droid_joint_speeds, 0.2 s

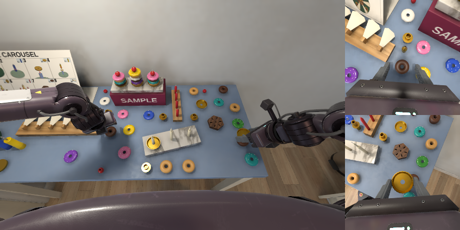R joints -34 65 30 137 -75 -20 -91, 365 -291 119, 38 20 -90, 46 -89 0, 58. L joints 102 58 -126 121 -60 -32 -10, 456 276 69, 39 16 -91, 38 -93 0, 68. Torso joints 751. Base. Head -2 56. Camera 125 -3 630, 56 -2 -83, -4 -100 0

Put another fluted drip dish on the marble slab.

[0.21, -0.13, -0.17, -0.02, -0.12, -0.09, -0.02, 0.50, -0.02, -0.01, -0.01, -0.02, 0.03, -0.02, -0.01, 0.38, 0.010, 0.000, 0.000, 0.00, 0.00, 0.00]
